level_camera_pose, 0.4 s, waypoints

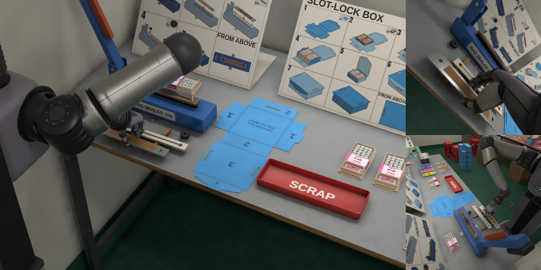R -226 1208 1344, 0 100 0, 49 0 87, 25, tips 12 21 104, 20 58 105, 5 58 105, -8 36 47. Camera 1239, -2 67 75, 100 3 0
R444802586500600500549500587025t500500500i500500500m500500500r500500500

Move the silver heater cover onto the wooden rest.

R443804585500600500549500587010t502520494i499489497m500490497
